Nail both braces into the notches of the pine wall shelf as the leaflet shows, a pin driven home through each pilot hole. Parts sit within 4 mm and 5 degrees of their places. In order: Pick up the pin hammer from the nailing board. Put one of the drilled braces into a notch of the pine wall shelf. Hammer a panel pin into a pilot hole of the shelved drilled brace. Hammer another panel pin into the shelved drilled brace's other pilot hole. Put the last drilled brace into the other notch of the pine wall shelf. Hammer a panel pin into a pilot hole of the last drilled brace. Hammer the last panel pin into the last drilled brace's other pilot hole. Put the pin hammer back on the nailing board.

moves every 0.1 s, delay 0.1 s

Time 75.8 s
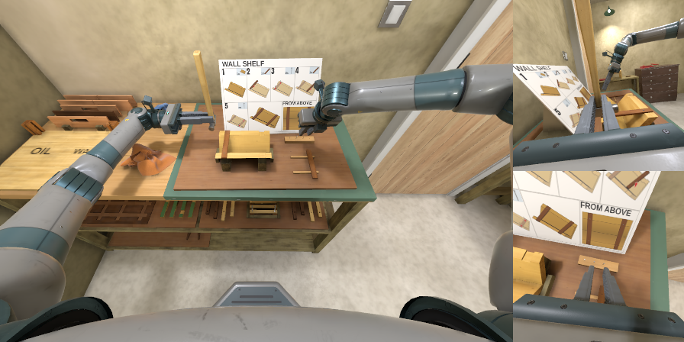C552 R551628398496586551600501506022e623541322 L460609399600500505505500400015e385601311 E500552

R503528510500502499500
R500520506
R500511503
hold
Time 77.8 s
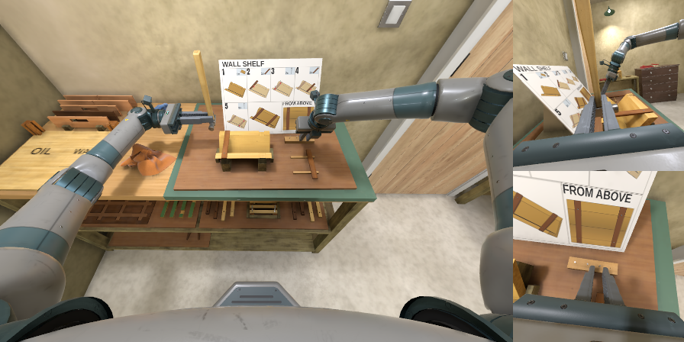C552 R552639402500587549600499501019e619547325 L460609399600500505505500400015e385601311 E500552

R501500503504500501490
R502501505507500501496
R502501505508500501500
R502502503506500500497
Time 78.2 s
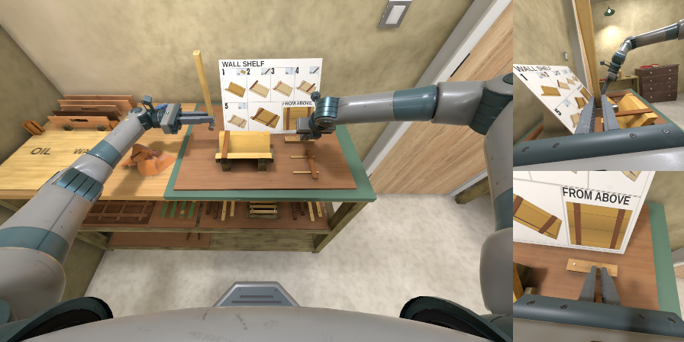C552 R553639403499584554600500501012e619548325 L460609399600500505505500400015e385601311 E500552

R501502502504500500500
hold
hold
hold
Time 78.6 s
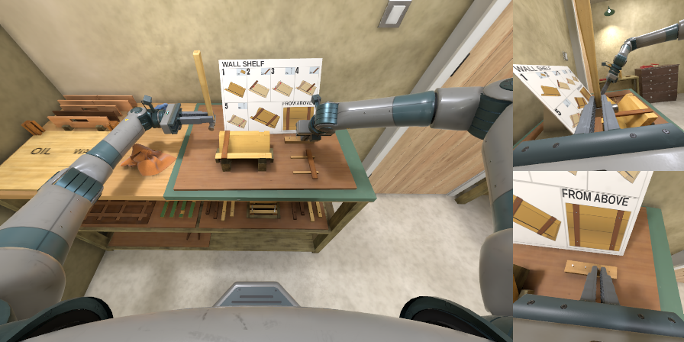C552 R553640404499582557600500501008e620551324 L460609399600500505505500400015e385601311 E500552

hold
R501499499500500500497
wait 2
R501499499500500500497
hold
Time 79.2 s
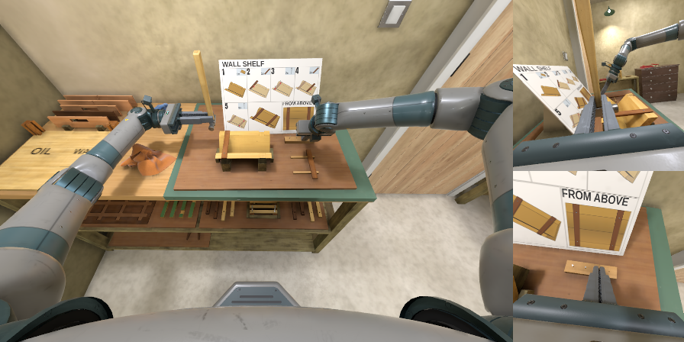C552 R553640404499582557600500501003e620551324 L460609399600500505505500400015e385601311 E500552

hold
R501499499500500500504
hold
R501497499
R501494498
R501491498e498493501
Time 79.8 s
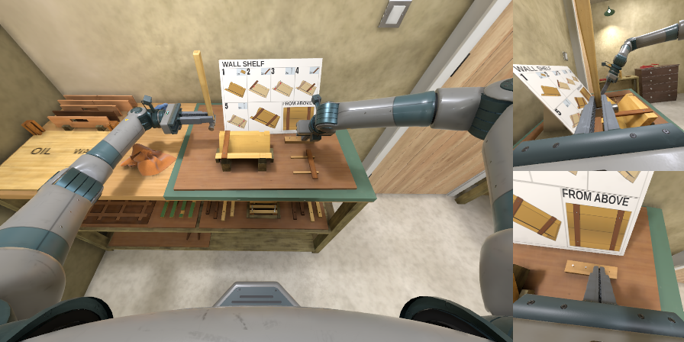C552 R553640404499582557600500501002e621551324 L460609399600500505505500400015e385601311 E500552

R501489498
R501490498
hold
hold
